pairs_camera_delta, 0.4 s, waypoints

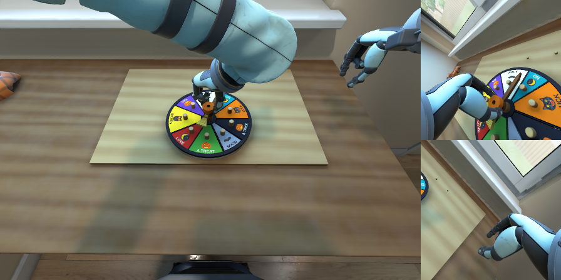R 292 -134 363, 0 54 84, 0 -84 54, 14, tips 13 21 105, 13 58 106, 5 37 62. L -5 -83 411, 0 54 84, 81 49 -32, 14, tips 11 -20 105, 14 -55 105, 6 -38 59. Base. Head 0 35. Camera 1155, 0 -54 -84

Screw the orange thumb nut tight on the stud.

R: position x=+0 y=+0 z=+0 rotation rx=+0.0 ry=+0.1 rz=-0.2 grip=+1 thumb thumb_x=+0 thumb_y=+0 thumb_z=+0 index index_x=+0 index_y=+0 index_z=+0 middle middle_x=+0 middle_y=+0 middle_z=-1 | L: position x=+0 y=+0 z=+0 rotation rx=+0.3 ry=-0.4 rz=-0.8 grip=+7 thumb thumb_x=+0 thumb_y=+4 thumb_z=+0 index index_x=+1 index_y=-5 index_z=+0 middle middle_x=+0 middle_y=+0 middle_z=-1 | base forward=+0 left=+0 turn_left=+0.0
